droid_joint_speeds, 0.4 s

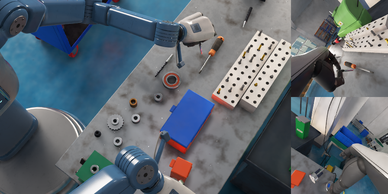R joints 100 9 -98 85 -117 76 -98, 805 141 303, 0 0 -100, 100 0 0, 136, tips 21 -15 175, 30 148 177, 6 149 178, -18 150 173, -40 147 146. L joints -9 42 22 118 -1 -97 40, 509 744 130, -14 31 -94, -56 -81 -19, 0, tips 24 -55 154, 26 -78 156, 10 -64 89, -14 -61 80, -31 -59 73. Torso joints 380. Camera 822 10 1370, -26 30 -92, 81 59 -3

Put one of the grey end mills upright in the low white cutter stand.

[0.00, 0.00, 0.00, 0.00, 0.00, 0.00, 0.00, 0.00, 0.000, 0.000, 0.000, 0.000, 0.000, 0.000, 0.000, 0.000, 0.000, 0.000, 0.000, 0.000, 0.000, 0.000, 0.000, 0.03, 0.26, -0.23, -0.11, 0.09, 0.34, -0.31, 1.00, 0.000, 0.000, 0.000, 0.000, 0.000, 0.000, 0.000, 0.000, 0.000, 0.000, 0.000, 0.000, 0.000, 0.000, 0.000, -0.001]
